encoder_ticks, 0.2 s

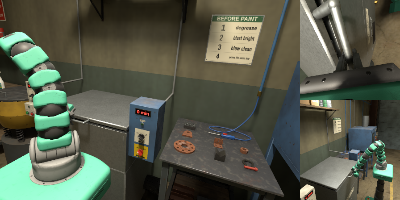R joints -50 9 -16 34 37 1 -59, 401 301 149, 48 0 -88, -88 0 -48, 16. Torso joints 435. Camera -340 -480 653, 90 30 -31, 34 -94 7
1483,2145,1865,2435,2473,2061,1375,16,435

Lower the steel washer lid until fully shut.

1487,2148,1870,2434,2468,2061,1372,9,435
